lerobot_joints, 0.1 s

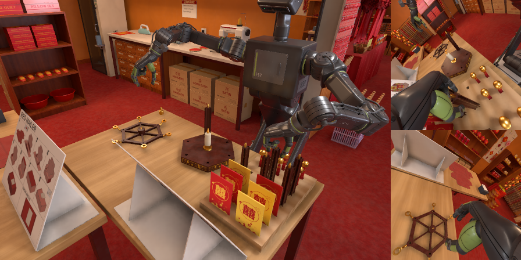R joints 125 66 -116 101 71 -77 66, 523 -399 244, 1 1 -100, 86 -51 0, 52, tips 15 13 124, 24 81 126, 6 80 125, -10 40 66, -21 39 59. L joints 59 50 -42 85 102 -94 -61, 478 256 140, -1 0 -100, 2 100 0, 21, tips 15 -22 124, 15 -72 125, 7 -43 74, -10 -40 66, -21 -39 60. Torso joints 409. Base. Camera 1169 530 626, -63 -59 -50, -68 73 0
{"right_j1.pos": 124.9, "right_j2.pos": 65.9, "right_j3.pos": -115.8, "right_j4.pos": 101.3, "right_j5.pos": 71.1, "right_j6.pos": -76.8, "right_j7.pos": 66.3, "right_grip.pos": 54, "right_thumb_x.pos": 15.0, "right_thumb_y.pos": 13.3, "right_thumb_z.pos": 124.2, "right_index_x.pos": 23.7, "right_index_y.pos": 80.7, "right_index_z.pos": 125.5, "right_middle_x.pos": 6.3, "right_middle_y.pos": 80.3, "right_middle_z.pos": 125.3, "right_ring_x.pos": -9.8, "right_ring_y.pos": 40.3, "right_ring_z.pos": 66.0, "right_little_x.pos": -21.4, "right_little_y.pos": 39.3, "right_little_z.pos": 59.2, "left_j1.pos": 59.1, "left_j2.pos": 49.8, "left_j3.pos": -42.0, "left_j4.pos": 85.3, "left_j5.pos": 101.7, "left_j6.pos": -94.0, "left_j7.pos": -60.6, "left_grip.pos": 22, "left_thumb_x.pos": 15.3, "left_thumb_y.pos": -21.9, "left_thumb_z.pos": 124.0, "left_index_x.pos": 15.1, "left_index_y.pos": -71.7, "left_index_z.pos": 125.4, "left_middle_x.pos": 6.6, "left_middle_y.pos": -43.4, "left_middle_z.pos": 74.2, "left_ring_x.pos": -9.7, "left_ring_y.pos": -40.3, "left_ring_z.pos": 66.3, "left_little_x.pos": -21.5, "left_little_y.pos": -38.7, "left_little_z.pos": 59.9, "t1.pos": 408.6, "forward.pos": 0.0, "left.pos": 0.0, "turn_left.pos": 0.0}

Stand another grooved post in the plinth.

{"right_j1.pos": 124.9, "right_j2.pos": 65.9, "right_j3.pos": -115.8, "right_j4.pos": 101.3, "right_j5.pos": 71.1, "right_j6.pos": -76.8, "right_j7.pos": 66.3, "right_grip.pos": 54, "right_thumb_x.pos": 15.2, "right_thumb_y.pos": 13.3, "right_thumb_z.pos": 124.2, "right_index_x.pos": 23.7, "right_index_y.pos": 80.6, "right_index_z.pos": 125.6, "right_middle_x.pos": 6.1, "right_middle_y.pos": 80.7, "right_middle_z.pos": 125.2, "right_ring_x.pos": -9.9, "right_ring_y.pos": 40.3, "right_ring_z.pos": 66.0, "right_little_x.pos": -21.1, "right_little_y.pos": 39.1, "right_little_z.pos": 59.3, "left_j1.pos": 59.1, "left_j2.pos": 49.8, "left_j3.pos": -42.0, "left_j4.pos": 85.3, "left_j5.pos": 101.7, "left_j6.pos": -94.0, "left_j7.pos": -60.6, "left_grip.pos": 5, "left_thumb_x.pos": 15.3, "left_thumb_y.pos": -32.9, "left_thumb_z.pos": 124.0, "left_index_x.pos": 16.1, "left_index_y.pos": -59.7, "left_index_z.pos": 125.4, "left_middle_x.pos": 6.6, "left_middle_y.pos": -43.4, "left_middle_z.pos": 73.6, "left_ring_x.pos": -9.7, "left_ring_y.pos": -40.3, "left_ring_z.pos": 65.6, "left_little_x.pos": -21.3, "left_little_y.pos": -38.7, "left_little_z.pos": 59.9, "t1.pos": 408.6, "forward.pos": 0.0, "left.pos": -0.1, "turn_left.pos": 0.0}
